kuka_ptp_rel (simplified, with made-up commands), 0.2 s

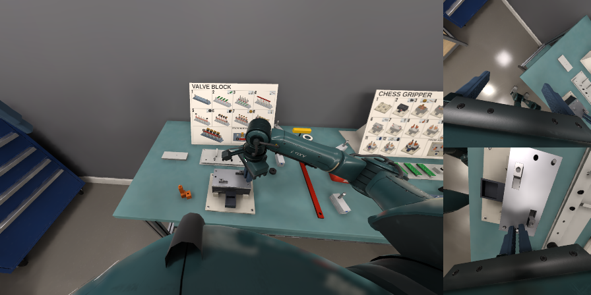R joints 49 41 -60 115 -117 103 142, 393 -163 936, 0 1 -100, 98 20 0, 8. L joints -2 119 17 111 -69 81 -134, 403 400 1210, 24 8 -97, 34 -94 0, 110. Torso joints 464. Base. Head -10 45. Camera 109 -14 1395, 70 -12 -71, -17 -98 0

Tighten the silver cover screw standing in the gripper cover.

R: PTP_REL {A1 1.74, A2 0.72, A3 -2.17, A4 0.15, A5 0.96, A6 -1.19, A7 -15.33}
R: GRIP(23.3)
L: PTP_REL {A1 0.07, A2 -0.02, A3 -0.02, A4 0.04, A5 -0.01, A6 0.03, A7 0.02}
